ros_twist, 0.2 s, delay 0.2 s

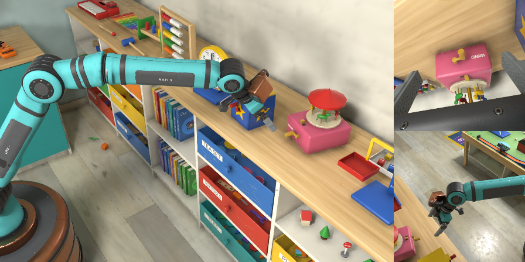R 1053 234 143, 49 26 -83, -47 88 0, 110. Camera 1047 -869 917, -16 78 -60, 98 18 -3

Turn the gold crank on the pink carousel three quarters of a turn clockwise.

finished: true
